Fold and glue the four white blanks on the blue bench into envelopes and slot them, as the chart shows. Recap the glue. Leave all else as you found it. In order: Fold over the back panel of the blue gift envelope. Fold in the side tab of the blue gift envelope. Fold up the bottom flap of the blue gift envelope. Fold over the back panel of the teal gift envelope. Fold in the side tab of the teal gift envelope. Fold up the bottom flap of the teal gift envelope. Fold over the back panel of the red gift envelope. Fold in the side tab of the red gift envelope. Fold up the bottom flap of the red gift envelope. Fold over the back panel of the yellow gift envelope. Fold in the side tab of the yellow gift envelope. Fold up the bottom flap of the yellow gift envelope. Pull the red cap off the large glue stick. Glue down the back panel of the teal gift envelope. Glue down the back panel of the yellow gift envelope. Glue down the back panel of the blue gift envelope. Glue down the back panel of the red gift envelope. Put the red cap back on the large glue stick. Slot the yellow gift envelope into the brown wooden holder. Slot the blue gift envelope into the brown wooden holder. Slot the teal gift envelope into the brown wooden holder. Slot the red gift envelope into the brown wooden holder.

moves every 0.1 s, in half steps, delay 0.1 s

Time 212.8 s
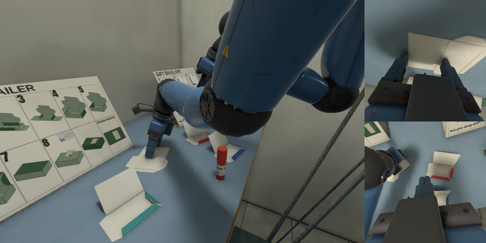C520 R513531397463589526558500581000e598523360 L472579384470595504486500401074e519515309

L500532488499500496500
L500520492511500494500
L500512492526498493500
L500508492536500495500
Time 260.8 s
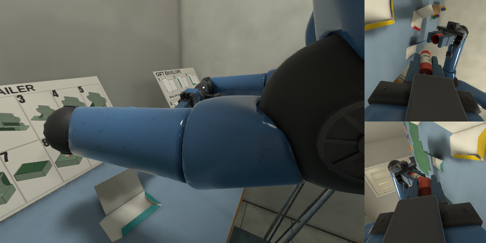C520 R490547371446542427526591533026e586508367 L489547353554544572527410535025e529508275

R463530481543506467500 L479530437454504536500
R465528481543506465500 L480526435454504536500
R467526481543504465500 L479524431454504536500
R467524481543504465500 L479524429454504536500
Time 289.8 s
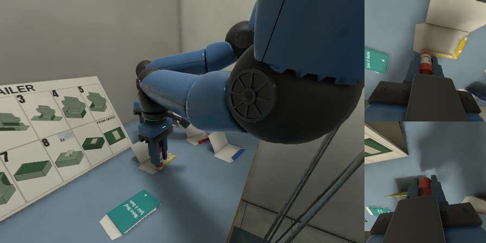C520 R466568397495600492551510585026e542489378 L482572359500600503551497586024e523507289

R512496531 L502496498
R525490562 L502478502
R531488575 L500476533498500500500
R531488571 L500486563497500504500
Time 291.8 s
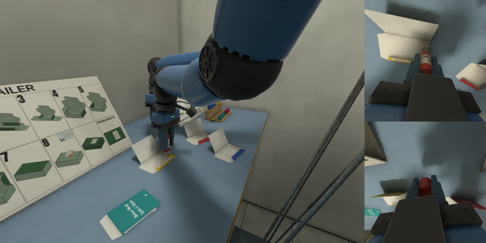C520 R473565414495600492551510585026e546490384 L486572380495600502552501586024e519501306

L515512487
L515510487
L512496488
L505482485
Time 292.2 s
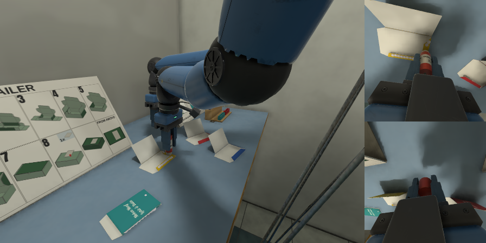C520 R472565414495600491551510585026e546490384 L488572378496600501551501586024e521502304

L487476459
L478482433
L485490448
L496496479
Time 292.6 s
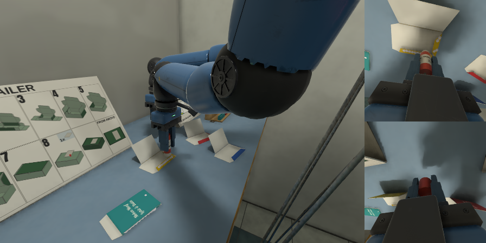C520 R472565414495599491551510585026e546490384 L486568369497600501552501586024e522505295

hold
hold
hold
hold
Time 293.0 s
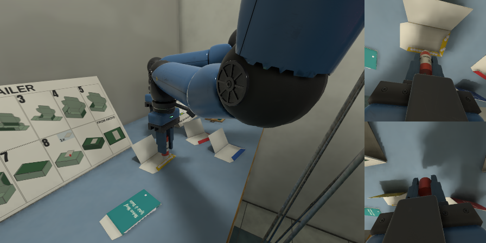C520 R472565414495599491551510585026e546490384 L486568368496600501552501586024e522505295

R500498498
R501496496
hold
hold
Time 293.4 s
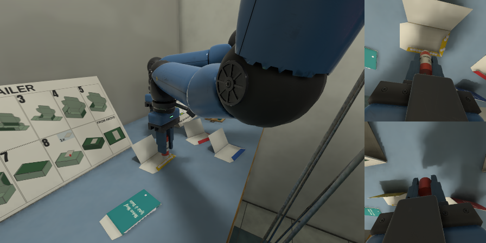C520 R472565413495600491551510585026e547491384 L486568368496600501552501586024e522505295

hold
L495502528
R500500500 L492504555502500502500
L490506561503500505500
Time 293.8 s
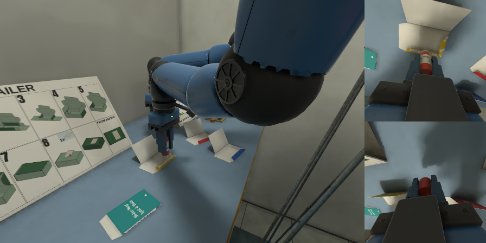C520 R473565413495600492551510585026e547491384 L485569372496600501552501586024e520503301

L492514551
L496520530502500502500
L499524508
L500516498
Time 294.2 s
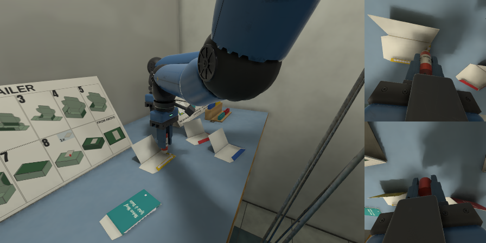C520 R472565414495599491551510585026e547490384 L484572381494600502552502586024e518501307

L503512494
L508512491
L515512487
L519512485
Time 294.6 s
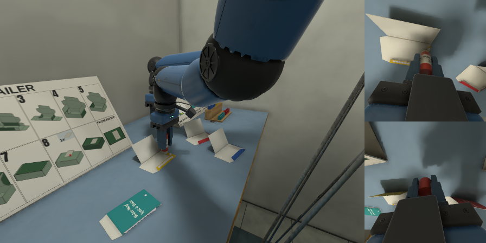C520 R473565413495600492551510585026e547490384 L484572381493600503551501586024e519501305

L519510485
L515496487
R498500498 L507482485
R495502485 L491480460499500496500
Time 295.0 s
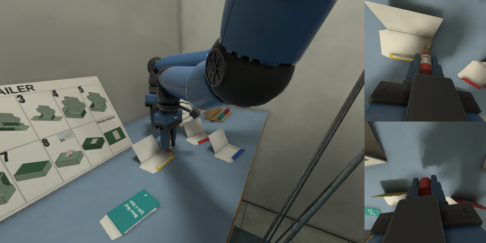C520 R473565413495600491551510585026e547491384 L487572379493600503551501586024e521502303

R489504471 L482490425500500492500
R487504463 L477498406502500490500
R485504461 L476502410501500492500
R483504460 L486510444
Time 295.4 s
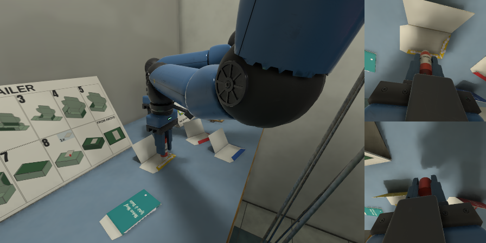C520 R470566407495600492551510585026e545491381 L483570363499600503552497586024e523507289

R484504464 L495518483498498498500
R484506464 L500520500
R486506467 L499518504
R492502478 L500514500
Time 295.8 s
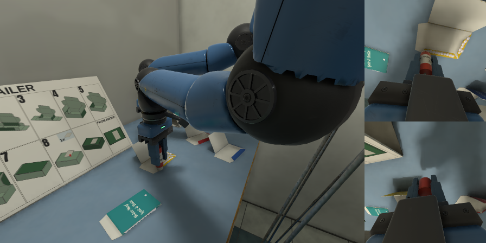C520 R467567399495600492551510585026e543490378 L482572358501600502551497586024e523506289

R495502493 L500514500
hold
hold
hold
